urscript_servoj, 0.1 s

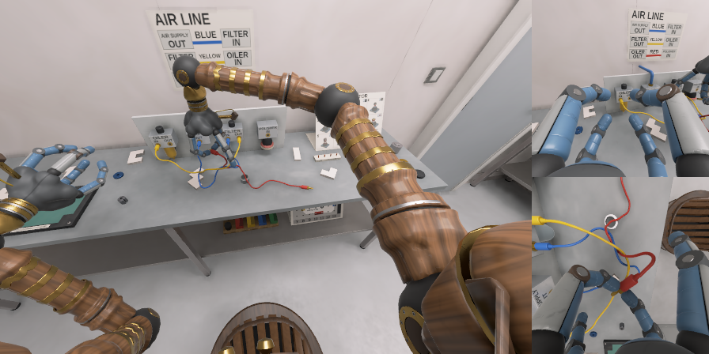R joints 9 97 -85 80 96 -96 -63, 698 110 224, 0 0 -100, -71 71 0, 10, tips 0 -15 162, 116 0 177, 1 15 162, -116 0 176. L joints 39 16 10 137 63 -83 110, 615 463 312, 97 -23 -5, -13 -69 71, 54, tips 0 37 179, 37 0 179, 0 -37 179, -37 0 179. Torso joints 302. Base. Camera 116 -10 667, 68 -12 -73, -17 -99 0
servoj([0.1556, 1.6988, -1.4822, 1.3953, 1.6787, -1.6773, -1.1064]) # right
rq_move(242) # right
set_thumb([0.000, -0.015, 0.162]) # right
set_index([0.116, 0.000, 0.177]) # right
set_middle([0.001, 0.015, 0.162]) # right
set_ring([-0.116, 0.000, 0.176]) # right
servoj([0.6832, 0.2776, 0.1721, 2.3994, 1.0913, -1.4418, 1.9196]) # left
rq_move(184) # left
set_thumb([0.000, 0.037, 0.179]) # left
set_index([0.037, 0.000, 0.179]) # left
set_middle([0.000, -0.037, 0.179]) # left
set_ring([-0.037, 0.000, 0.179]) # left
set_torso([0.302])
set_base([0.000, 0.000, 0.0000])

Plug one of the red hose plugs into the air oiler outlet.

servoj([0.1571, 1.7174, -1.4831, 1.3838, 1.6965, -1.6824, -0.7339]) # right
rq_move(255) # right
set_thumb([0.000, 0.002, 0.148]) # right
set_index([0.115, 0.000, 0.177]) # right
set_middle([0.000, -0.010, 0.141]) # right
set_ring([-0.116, 0.000, 0.177]) # right
servoj([0.6625, 0.2742, 0.1496, 2.4119, 1.1833, -1.4840, 1.9171]) # left
set_base([0.000, 0.000, 0.0002])
